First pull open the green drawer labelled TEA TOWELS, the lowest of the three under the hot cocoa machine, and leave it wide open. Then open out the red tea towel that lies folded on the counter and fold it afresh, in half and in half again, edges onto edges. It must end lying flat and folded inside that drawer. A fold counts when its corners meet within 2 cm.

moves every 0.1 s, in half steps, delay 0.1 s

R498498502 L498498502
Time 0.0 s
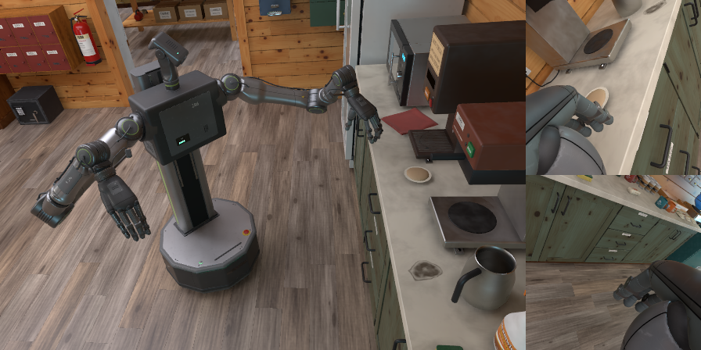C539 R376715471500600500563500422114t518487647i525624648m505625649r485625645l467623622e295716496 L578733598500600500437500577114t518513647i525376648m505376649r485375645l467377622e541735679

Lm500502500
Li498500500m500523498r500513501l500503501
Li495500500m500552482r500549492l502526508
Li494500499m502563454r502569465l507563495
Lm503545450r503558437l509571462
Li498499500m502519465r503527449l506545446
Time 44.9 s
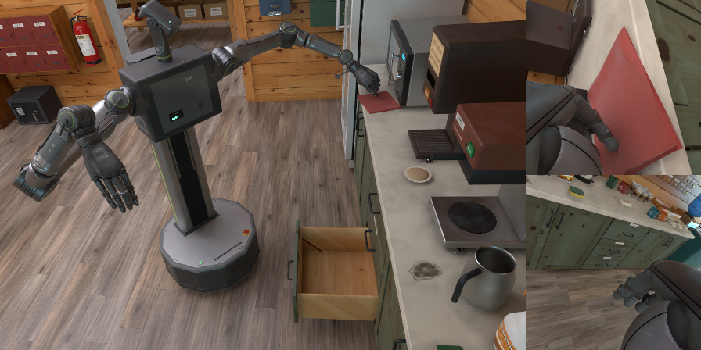C539 R376684472500600500563500423114t518487647i525624648m505625649r485625645l467623622e295686496 L622759730553582522460501592018t517470648i518419649m508448589r488452579l475454571e511680758

Lt501495500i501506500
Lt501496500i501506500
L497502505500500500500t501496500i501507500
Lt501496500i501508499
Lt500496500i501508499
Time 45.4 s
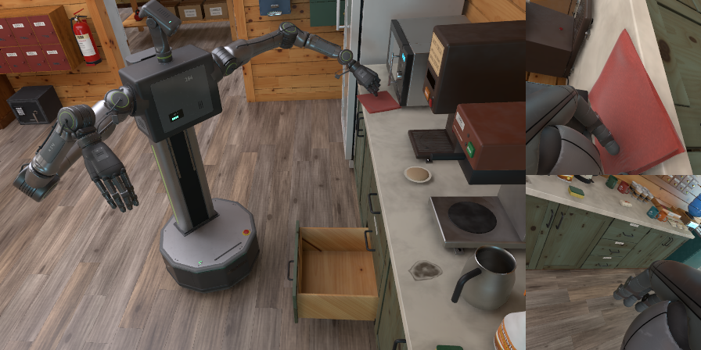C539 R376684472500600500563500423114t518487647i525624648m505625649r485625645l467623622e295686496 L623759730553582521461501592010t518464648i518425650m508448589r488452579l475454571e511680758

Lt500496500i501508499
Lt500495500
L495504505t501495500i501507500
Lt500495500i501507500
Lt500495500i501508499
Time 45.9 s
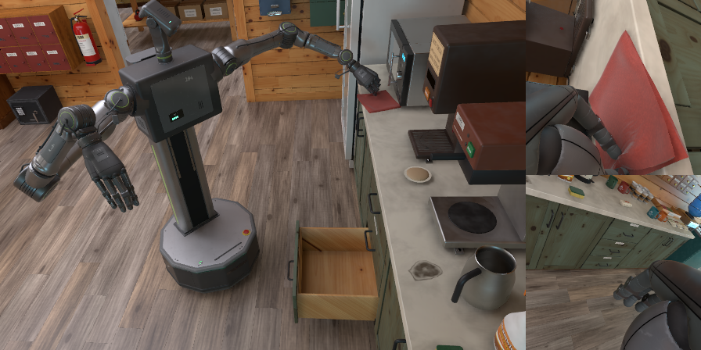C539 R376684471500600500563500423114t518487647i525624648m505625649r485625645l467623622e295686496 L622758730553582521461501592001t518458648i518430651m508448589r488452579l475454571e511680758

L495504505t500495500i501505499
L495494505t500494500
L495484505t500494500
L497472505t500494500
L496466503t500493499
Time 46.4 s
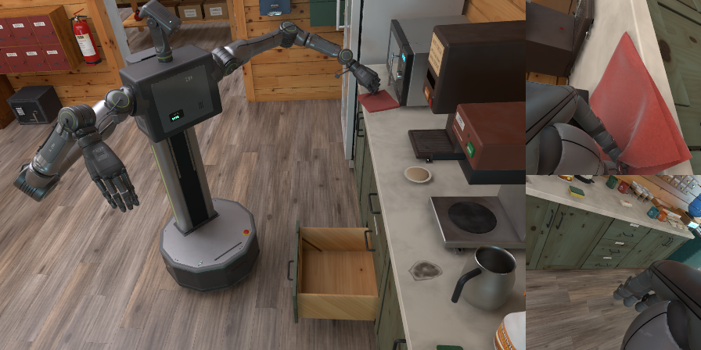C539 R376684472500600500563500423114t518487647i525624648m505625649r485625645l467623622e295686496 L622757731553582522461501592000t517452649i519433650m508448589r488452579l475454571e511677758

L496470501t501495498i501507498m500500499
Lt501491497i502512497m500500497r500500497l501499497
L496490501t501490496i502513496m500500496r500500496
Lm500500496l501499497
L496496503i502512496m500500496r500500497l501500497
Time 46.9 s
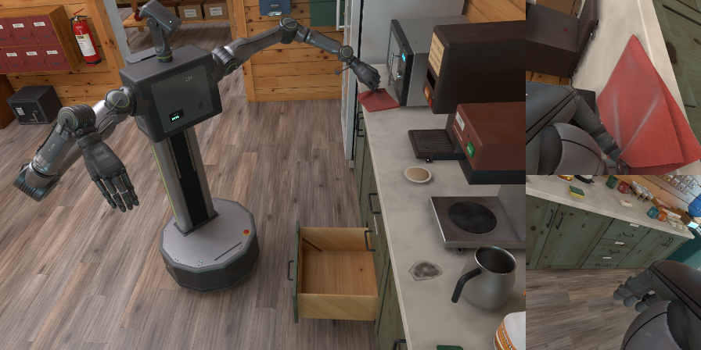C539 R376684472500600500563500422114t518487647i525624648m505625649r485625645l467623622e295686496 L622754731553582522461501592000t518452649i519434650m508448585r488452576l475453568e511673758

Lm500500496r500500497
Lm500500496r500500497l500500497
L496494499t501487496i502513496m500500496r500499497l500500497
L497488486502498502500t501484494i502516494m500500496r500499497
L501480471505494503500t501483494i502517494m500500496r500499497l500499497
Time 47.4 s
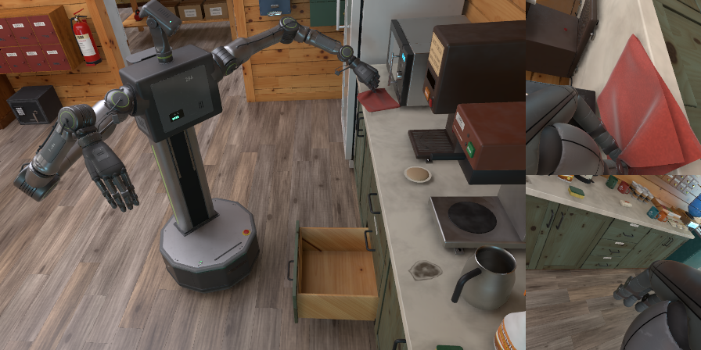C539 R376684472500600500563500423114t518487647i525624648m505625649r485625645l467623622e295686496 L622754731553582522461501592000t518452649i520435650m508448578r489452571l475453564e511673757

L502472459507492503500m500499497r499499497
L503468453509490502500
L503466453509490502500m500499499r499499498l500499499
L504468458506490501500m500499499r500498499
L503476473r500498499l500499499
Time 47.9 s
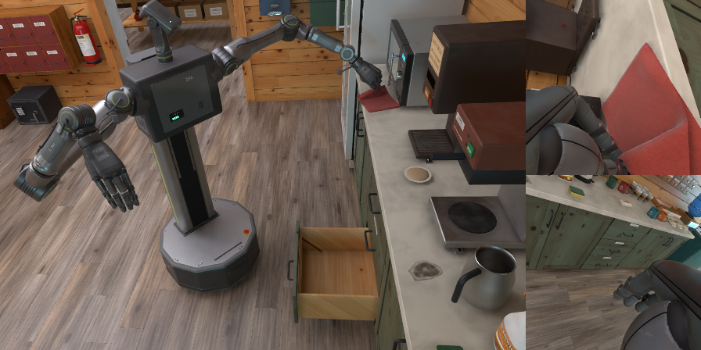C539 R376684472500600500563500423114t518487647i525624648m505625649r485625645l467623622e295686496 L623750723550582528456496590000t518452649i519435650m508447575r488451567l474451561e513669755

hold
L497492494
hold
hold
hold
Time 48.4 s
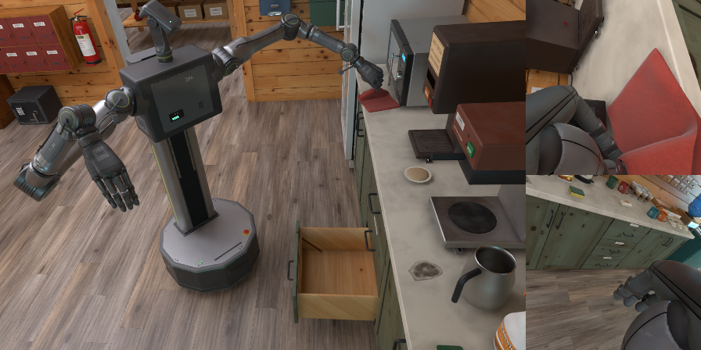C539 R376683472500600500563500423114t518487647i525624648m505625649r485625645l467623622e295686496 L624748721549582530454495589000t518452649i519435650m508446575r488449567l474451560e515667754

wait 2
R496490501e504494499 L496486503e500498500
R496472501e504476499 L496470503e500482500
R496454501e504458499 L496450503e502460500
R496440501e506446499 L496436501e502446498
R496438501e504444499 L496434501e502444500
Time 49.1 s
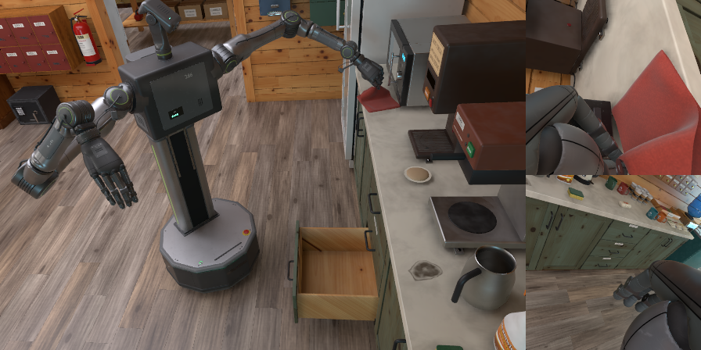C539 R376678472500600500563500423114t518487647i525624648m505625649r485625645l467623622e295680496 L624742721549582530454495589000t518452649i519435650m508446575r488449567l474451560e515662754

R496446501e504450499 L496442501e500454500
R496464501 L496462501
hold
hold
hold
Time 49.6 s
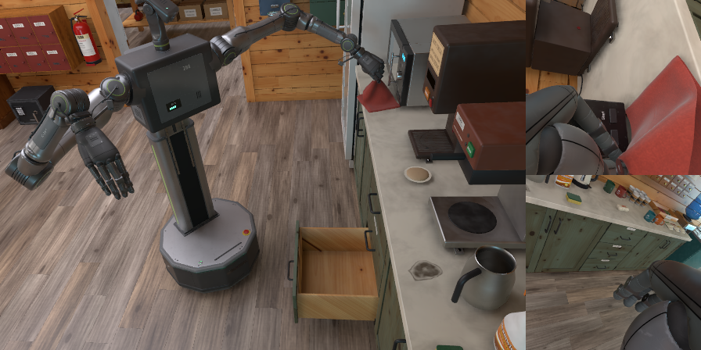C539 R376671472500600500563500423114t518487647i525624648m505625649r485625645l467623622e295674496 L624736721549582530454495589000t518452649i519435650m508446575r488449567l474451560e514656754

hold
hold
hold
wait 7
L499476482500500502500
L503458461502500502500
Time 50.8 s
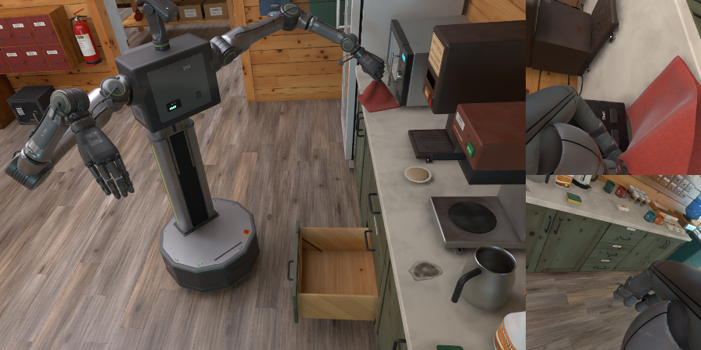C539 R376671472500600500563500423114t518487647i525624648m505625649r485625645l467623622e295673496 L624735720549582530454495589000t518452649i519435650m508446575r488449567l474451560e515655754

L507438429
L509430409502498502500
R496500499 L511434396
L512444394502498500500
L514460393502498500500
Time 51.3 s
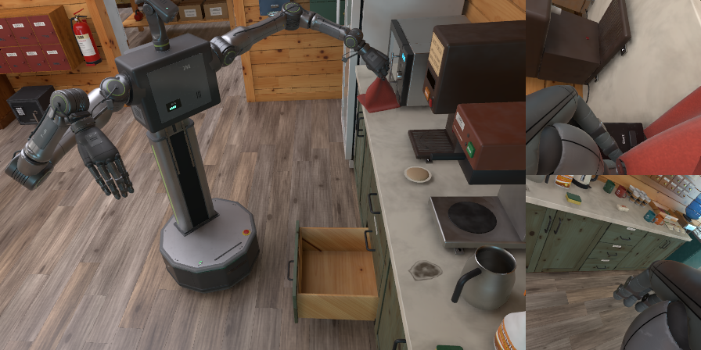C539 R376671471500600500563500423114t518487647i525624648m505625649r485625645l467623622e295673496 L626724704547582532453493588000t518452649i519435650m508446575r488449567l474451560e518656749

L514472393
L516480391
L514490381502498500500
L514500371
L515514365
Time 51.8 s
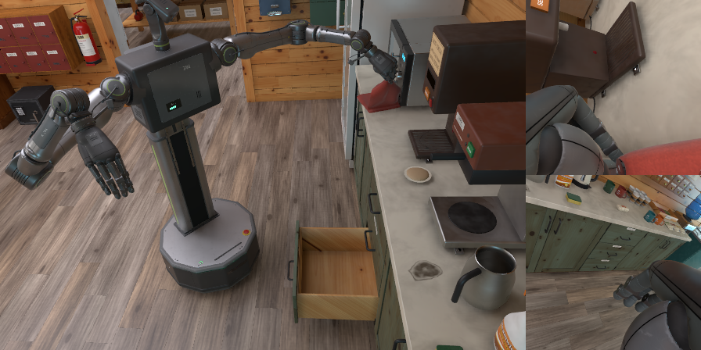C539 R376671472499600500563500423114t518487647i525624648m505625649r485625645l467623622e295673496 L630721683547582533452491588000t518452649i519435650m508446575r488449567l474451560e526676738

L517526364
L516542369502498500500
L514554373
L512568382
L511580390502500500500
